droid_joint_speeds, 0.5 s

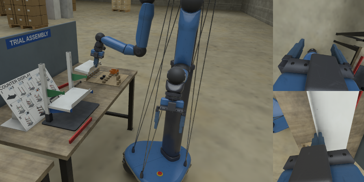R joints 46 -1 108 5 -98 -95, 352 -475 973, 18 -6 -98, 75 -64 18, 3. L joints 45 0 112 0 -92 6, 372 513 1009, 25 25 -94, 77 -64 3, 94. Torso joints 831. Base. Camera 882 1115 1537, -45 -78 -42, -88 48 4

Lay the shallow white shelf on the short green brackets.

[0.04, -0.04, 0.07, 0.02, -0.01, -0.03, 1.00, 0.05, -0.03, 0.05, 0.03, -0.01, -0.04, 0.00, 0.000, -0.014, 0.001, 0.029]
